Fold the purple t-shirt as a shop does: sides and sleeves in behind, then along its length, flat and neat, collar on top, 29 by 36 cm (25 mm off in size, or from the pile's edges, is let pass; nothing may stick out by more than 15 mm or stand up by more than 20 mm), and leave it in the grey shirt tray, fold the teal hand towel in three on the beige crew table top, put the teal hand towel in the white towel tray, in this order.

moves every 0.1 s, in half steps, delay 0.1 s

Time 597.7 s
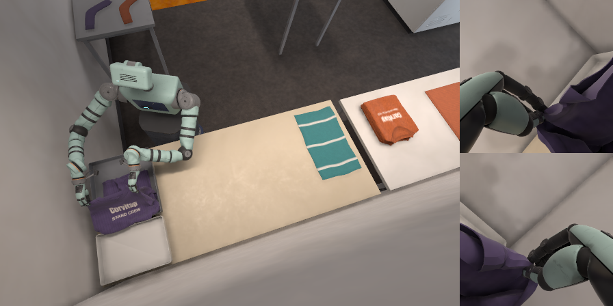C570 R323805288506588453510452413000t515538603i520548606m505544604e288801393 L383804306503588453495547588000t511457601i519452605m501455604e445811363

R501500507
hold
hold
hold
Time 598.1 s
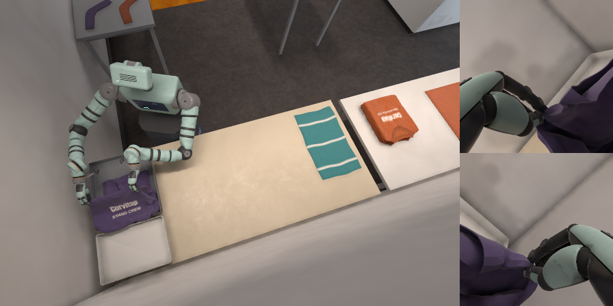C570 R323805289506588453510453413000t515538603i520548606m505544604e288801393 L383805306503588453495547588000t511457601i519452605m501455604e445812363

L503496503
R501494502
R502494499
hold
R503496500
hold
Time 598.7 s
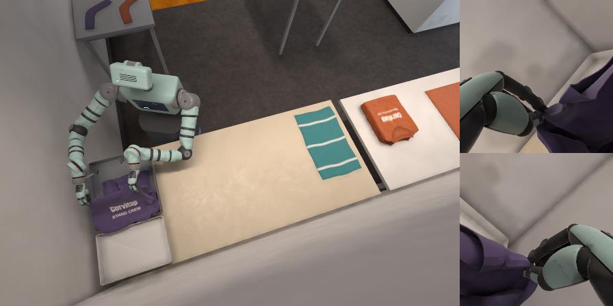C570 R322805288506588453510453413000t515538603i520548606m505544604e288801393 L383805306503588453495547588000t511457601i519452605m501455604e445812363

hold
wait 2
R503494503 L503494503
R504480505498500501500e507486499 L501480504500502500500e477516525
R502460506e513470502 L501462504e449524554
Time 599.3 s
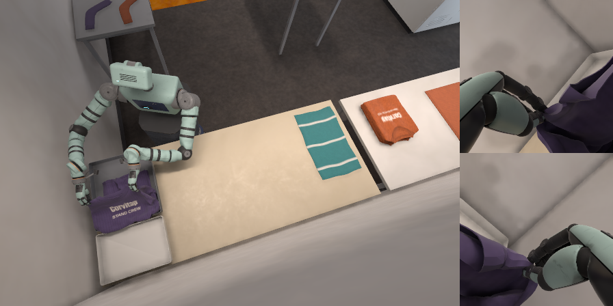C570 R323804288506588453511452413000t515538603i520548606m505544604e288799393 L383803306503588453495547588000t511457601i519452605m501455604e443814365

R501446507e518460503 L502450506497500500500e438508566
R502448506e521458500 L504450507e438494566
R504454502e523460499 L503456503e438484563
R502468499e523466502 L503470497500498500500e443480562
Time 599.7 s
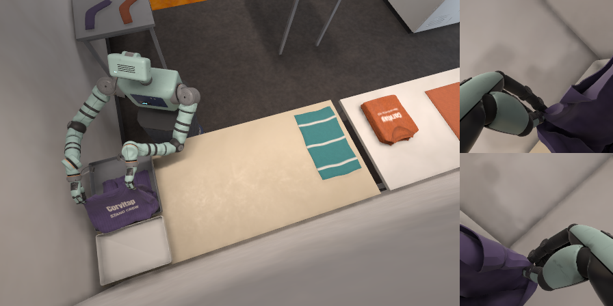C570 R323791289506588452511452413000t515538603i520548606m505544604e292790394 L383791307502588453495547588000t511457601i519452605m501455604e428813380

R503486497e520480502 L503488497e449484560
R502498499e514496498 L502500499e461496541
R501500502 L501504502499500498500
hold
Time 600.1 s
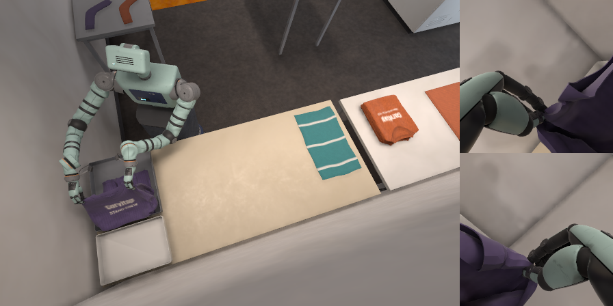C570 R322792288506588453511452413000t515538603i520548606m505544604e294788395 L383791306503588453495547588000t511457601i519452606m501455604e420812389

hold
hold
hold
hold
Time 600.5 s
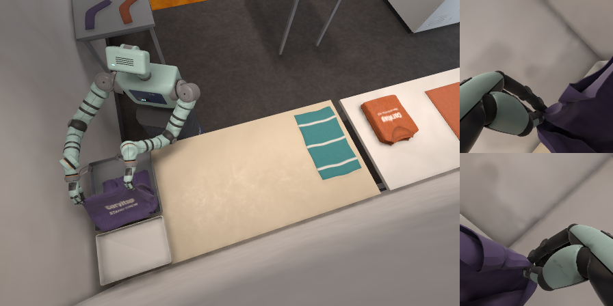C570 R322791288506588453511452413000t515538603i520548606m505544604e294788395 L383791306503588453495548588000t511457601i519452606m501455604e420812389

hold
L503496500
hold
hold
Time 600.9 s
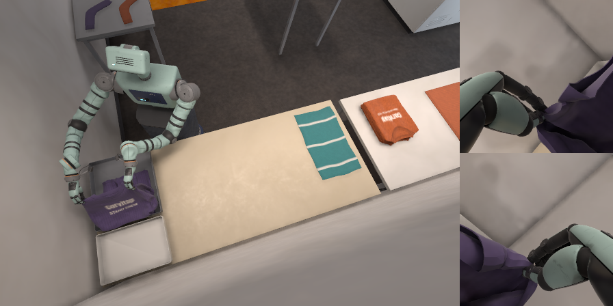C570 R322791288506588453511452413000t515538603i520548606m505544604e294788395 L383791306503588453495548588000t511457601i519452606m501455604e420812389

hold
R503492500 L503492503
R505474493 L505474496497500500500e506486482
R508454488497500500500 L508456488e514474464
R508448488494500500500 L510448487496500501500e516468460
